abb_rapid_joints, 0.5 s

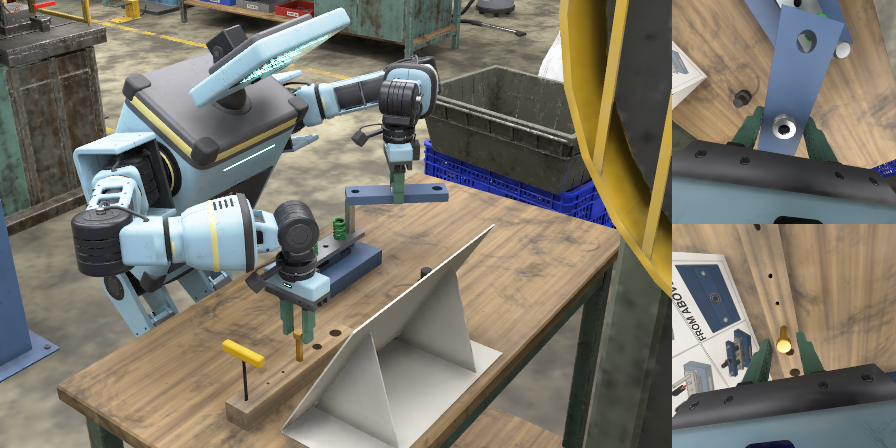R joints 132 53 -99 101 -82 90 -39, 518 -294 102, -1 -1 -100, -100 6 0, 35. L joints 136 35 -87 107 107 -98 -68, 459 138 190, 0 0 -100, -62 78 0, 54. Torso joints 380. Base. Camera 1266 -1248 940, -51 73 -46, 82 57 -1
T_ROB_R: MoveAbsJ [132.1,52.9,-98.9,101.0,-82.1,90.5,-39.2], vmax, fine, tool0;
T_ROB_R: g_MoveTo 34.7;
T_ROB_L: MoveAbsJ [136.0,35.4,-86.7,107.5,107.0,-98.1,-67.9], vmax, fine, tool0;
T_ROB_L: g_MoveTo 53.9;
Set_torso [379.7];
Set_base [0.0,0.0,0.0];

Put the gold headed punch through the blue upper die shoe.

T_ROB_R: MoveAbsJ [132.3,53.0,-98.8,101.2,-82.1,90.7,-39.1], vmax, fine, tool0;
T_ROB_R: g_MoveTo 44.6;
T_ROB_L: MoveAbsJ [139.6,32.0,-86.8,111.6,111.4,-96.2,-43.1], vmax, fine, tool0;
T_ROB_L: g_MoveTo 43.9;
Set_torso [378.5];
